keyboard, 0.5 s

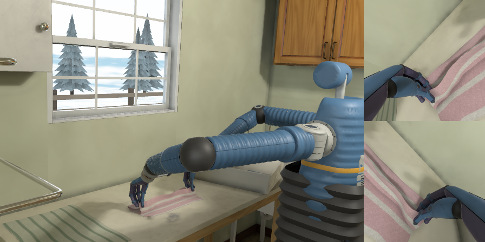R 84 660 1821, 0 100 0, -73 0 68, 2, tips 14 29 145, 22 47 141, 6 45 143, -11 42 138. L -158 659 1567, 0 100 0, 74 0 -67, 2, tips 15 -31 144, 23 -49 142, 6 -47 143, -11 -43 137. Camera 703, 1 16 99, 100 -5 0

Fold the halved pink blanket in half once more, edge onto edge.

R> d1 f15 s1 k2 l2 x2 L> d1 f16 k2 l3 x2
